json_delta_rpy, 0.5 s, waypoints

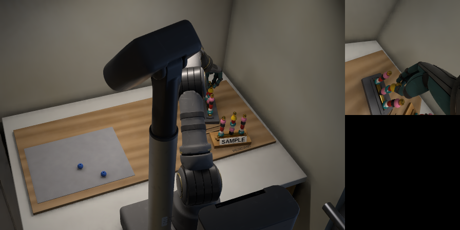R 544 -283 147, -1 0 -100, 12 -99 0, 7, tips 13 30 104, 20 49 105, 5 48 106. Base. Camera -589 386 1160, 68 -31 -67, -38 -92 5

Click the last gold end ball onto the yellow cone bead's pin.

{"arm": {"position": {"x": -10.3, "y": 5.6, "z": 24.2}, "grip": 0.29, "thumb": {"thumb_x": -0.1, "thumb_y": -10.0, "thumb_z": 0.0}, "index": {"index_x": 0.0, "index_y": 10.5, "index_z": 0.0}, "middle": {"middle_x": 0.0, "middle_y": 11.8, "middle_z": 0.0}}, "base": {"forward": -0.2, "left": 0.0, "turn_left": 0.0}}
